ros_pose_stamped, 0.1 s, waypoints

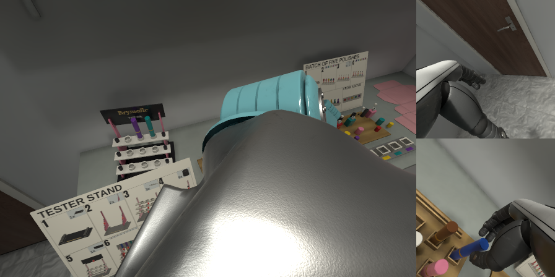R -95 -739 117, -4 -4 -100, 64 -77 1, 29, tips 15 25 124, 21 69 125, 4 69 126. L 443 235 552, 0 0 -100, -100 0 0, 96, tips 15 12 123, 21 -106 124, 4 -106 125. Base. Head -71 50. Camera 47 -73 750, 21 -61 -76, -95 -32 0
right_pose: {position: {x: -0.0949, y: -0.7385, z: 0.1171}, orientation: {x: 0.939, y: 0.342, z: -0.024, w: 0.011}}
right_gripper: {position: 0.0291}
right_thumb: {thumb_x: 0.0152, thumb_y: 0.0248, thumb_z: 0.1244}
right_index: {index_x: 0.0210, index_y: 0.0687, index_z: 0.1250}
right_middle: {middle_x: 0.0036, middle_y: 0.0692, middle_z: 0.1259}
left_pose: {position: {x: 0.4430, y: 0.2354, z: 0.5517}, orientation: {x: 0.707, y: -0.707, z: 0.000, w: 0.000}}
left_gripper: {position: 0.0960}
left_thumb: {thumb_x: 0.0152, thumb_y: 0.0120, thumb_z: 0.1231}
left_index: {index_x: 0.0212, index_y: -0.1057, index_z: 0.1242}
left_middle: {middle_x: 0.0041, middle_y: -0.1062, middle_z: 0.1253}
base: {forward: 0.0000, left: 0.0000, turn_left: 0.000}
head: {pan: -1.240, tilt: 0.864}

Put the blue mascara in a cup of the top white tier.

right_pose: {position: {x: -0.0946, y: -0.7390, z: 0.1131}, orientation: {x: 0.939, y: 0.344, z: -0.023, w: 0.008}}
right_gripper: {position: 0.0297}
right_thumb: {thumb_x: 0.0152, thumb_y: 0.0246, thumb_z: 0.1244}
right_index: {index_x: 0.0209, index_y: 0.0680, index_z: 0.1250}
right_middle: {middle_x: 0.0037, middle_y: 0.0692, middle_z: 0.1259}
left_pose: {position: {x: 0.4428, y: 0.2353, z: 0.5515}, orientation: {x: 0.707, y: -0.707, z: 0.000, w: 0.000}}
base: {forward: -0.0001, left: 0.0001, turn_left: 0.000}
